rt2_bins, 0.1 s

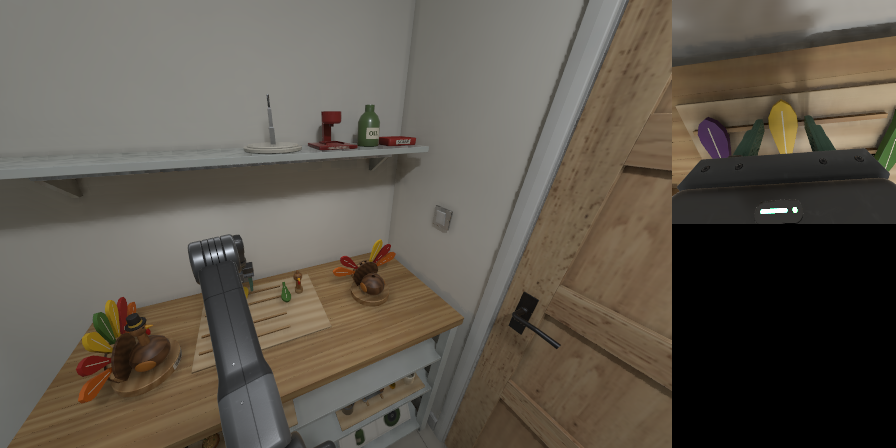R 781 55 894, 0 0 -100, -2 -100 0, 58. Base. Camera -81 -34 1569, 84 -34 -42, -37 -93 0

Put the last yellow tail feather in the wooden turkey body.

0 128 128 127 128 128 128 121 128 128 128
